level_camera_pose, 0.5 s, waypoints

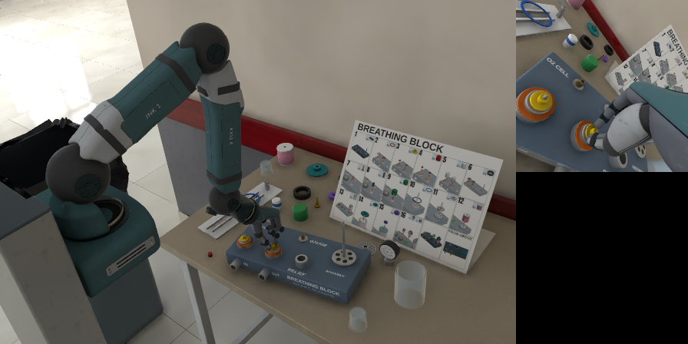R -69 905 1053, 12 99 -11, 68 0 73, 5, tips 15 32 124, 16 59 125, 7 44 68. Base. Camera 996, -6 54 84, 99 12 0
R483726513512599489568500573005t500500500i500500500m500500500 B500500500

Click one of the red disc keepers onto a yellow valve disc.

R483726513511599489568500573018t500492500i499511500m499500506
